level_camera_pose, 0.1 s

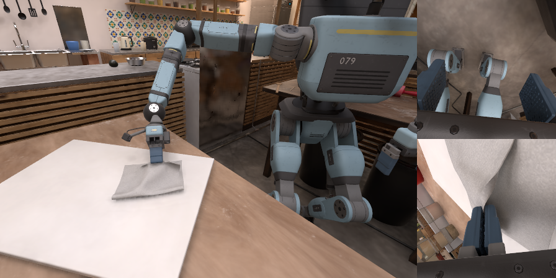R -160 380 540, 15 67 -73, -13 74 66, 3. L 515 297 411, 0 100 0, -100 0 6, 94. Camera 1244, 1 48 88, 100 -3 0
R460595385515567427487574566003 L629574353500600500400500506094

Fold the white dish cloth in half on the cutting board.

R459596388515565425488576564003
